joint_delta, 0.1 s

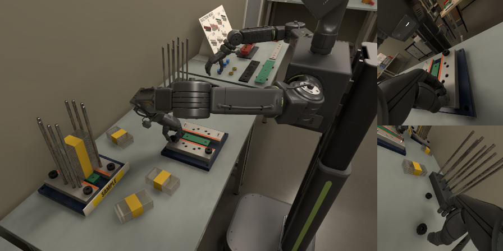R joints 71 77 -77 108 91 -49 -11, 496 -308 89, 0 0 -100, 78 63 0, 45, tips 13 11 105, 17 69 105, 3 69 105, -11 69 102, -23 71 91. L joints 104 40 -130 81 141 -80 -125, 468 231 51, 1 0 -100, 83 55 1, 7, tips 20 -32 102, 20 -50 105, 5 -52 106, -8 -36 47, -19 -35 43. Torso joints 716. Base. Camera 103 882 691, 33 -72 -61, -91 -42 1

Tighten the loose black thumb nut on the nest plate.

R500500500499501501499501t500500500i500500500m500500500r500501500l500500500 L499496503496507495502521t493516502i500487500m500489499r500501506l501502507 B500500500
